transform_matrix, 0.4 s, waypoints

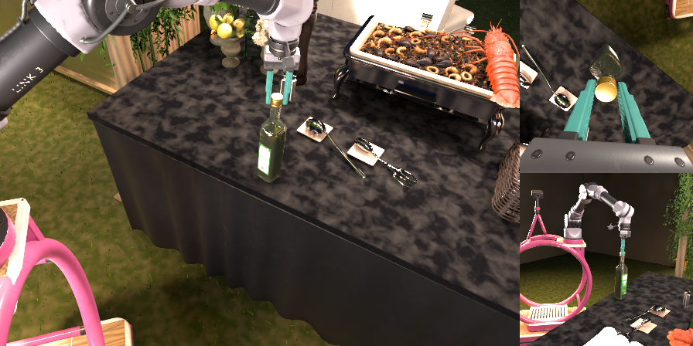R 474 -782 294, 0 0 -100, 25 97 0, 32. Camera -274 -489 890, 63 -22 -74, -27 -96 6
matrix: -0.967 0.254 0.002 0.474 0.254 0.967 0.003 -0.782 -0.001 0.003 -1.000 0.294; gripper: 0.032

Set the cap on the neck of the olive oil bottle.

matrix: -0.967 0.255 0.001 0.474 0.255 0.967 0.003 -0.782 -0.001 0.003 -1.000 0.285; gripper: 0.022
